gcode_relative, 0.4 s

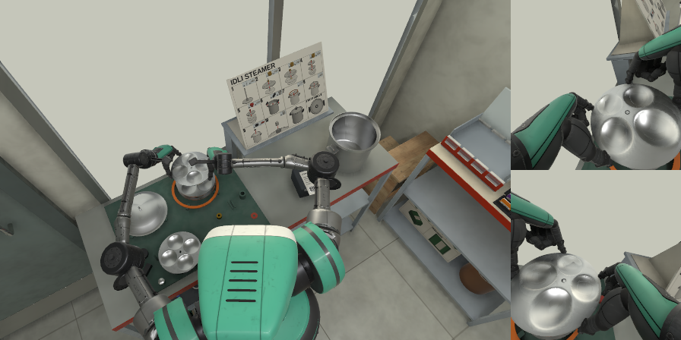R 591 -119 162, 15 22 -96, 91 -41 5, 60, tips 16 -4 124, 15 99 125, 6 43 74, -10 40 66, -22 39 59. L 666 -8 165, -13 -22 -97, -73 68 -6, 63, tips 12 7 124, 13 -98 126, 7 -44 73, -10 -40 65, -21 -39 59. Base. Camera -116 91 1252, 46 -28 -84, -52 -86 0

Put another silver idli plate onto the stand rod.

T1 G91 G1 X0.1 Y-0.1 Z-1.5 A0.0 B0.0 C0.0 S44.9
T1 M100 (thumb) -1.3 -0.5 0.1
T2 G91 G1 X-0.2 Y0.1 Z-2.2 A0.0 B0.0 C0.0 S47.7
